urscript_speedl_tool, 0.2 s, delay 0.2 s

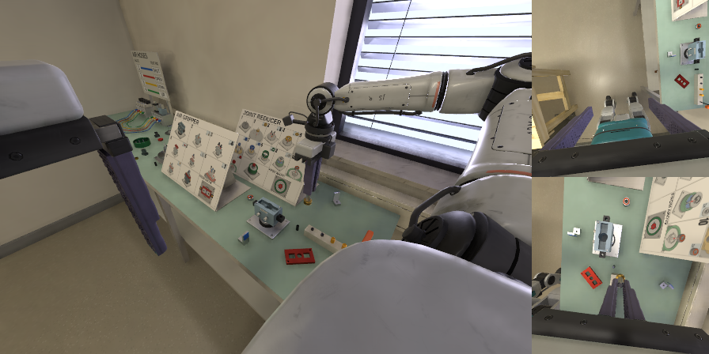R 131 372 470, 1 100 0, 65 0 76, 13. L -163 177 81, 0 100 0, 64 0 77, 128. Base. Head -50 35. Camera 540, 0 57 82, 100 0 0

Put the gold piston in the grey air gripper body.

speedl(in_tool([0.071, -0.043, -0.017, 0.00, 0.00, 0.00]), a=5) # right
rq_move(240) # right
speedl(in_tool([0.000, 0.000, 0.000, 0.00, 0.00, 0.00]), a=5) # left
rq_move(0) # left
set_base([0.000, 0.000, 0.00])
set_head([0.00, 0.00])
